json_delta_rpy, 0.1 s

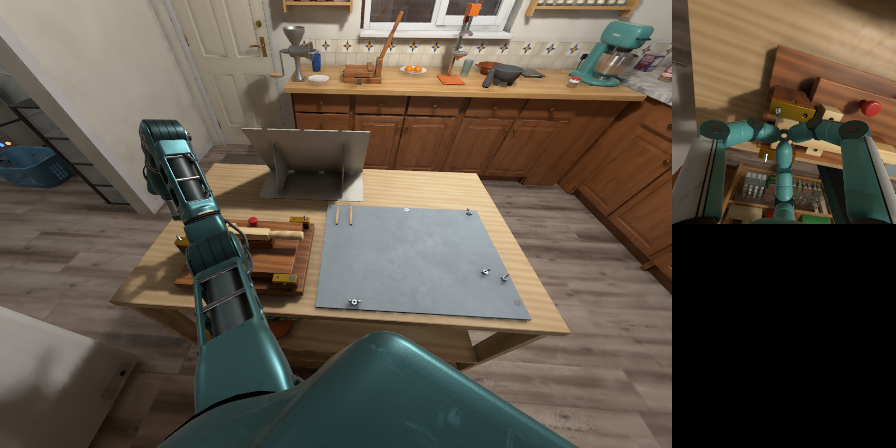R 653 -206 155, 0 0 -100, -96 -26 0, 12, tips 0 -14 136, 13 8 136, -12 7 136. Base. Head -56 48. Camera 74 -65 600, 37 -55 -74, -83 -56 0

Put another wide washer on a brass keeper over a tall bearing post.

{"arm": {"position": {"x": 3.7, "y": -0.9, "z": -3.9}, "grip": 0.00}}
